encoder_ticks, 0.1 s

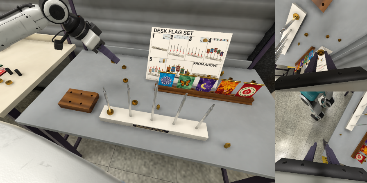R joints 135 80 -99 121 -64 115 -73, 300 -361 338, 0 0 -100, 87 50 0, 38. L joints 65 74 -53 107 86 -68 1, 537 332 238, 51 -28 -82, 49 87 1, 30. Torso joints 348. Base. Head 25 48. Camera 142 33 555, 61 28 -74, 42 -91 0
3582,2962,920,3428,1325,3359,1215,38,2784,2893,1440,3269,3027,1272,2062,30,348,0,0,2048,2332,2593

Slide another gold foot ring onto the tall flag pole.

3582,2963,920,3428,1324,3358,1214,38,2834,2858,1453,3348,2970,1194,2233,0,348,0,0,2048,2331,2592
